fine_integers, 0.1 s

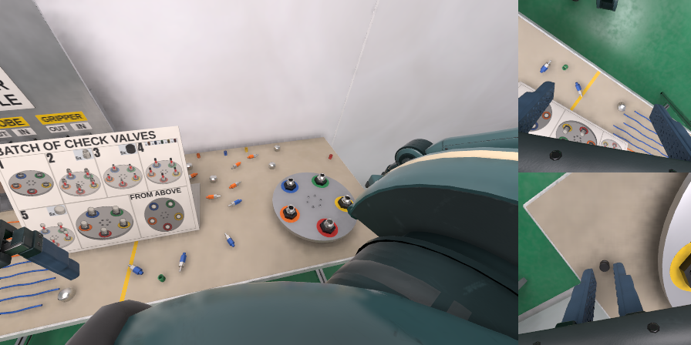R 182 -532 40, 0 0 -100, 64 76 0, 22. L 312 164 266, 0 0 -100, 0 100 0, 110. Base. Head -34 45. Camera 97 -46 534, 59 -40 -70, -56 -83 0
18198,-53245,3950,-10768,-29499,12,2160,31203,16439,26588,-22,31412,-18,11000,0,0,0,-5987,7796

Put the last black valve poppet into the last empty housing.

18271,-53281,3390,-10754,-29525,59,2160,31198,16439,26590,-21,31412,-14,11000,-1,-6,0,-5980,7796
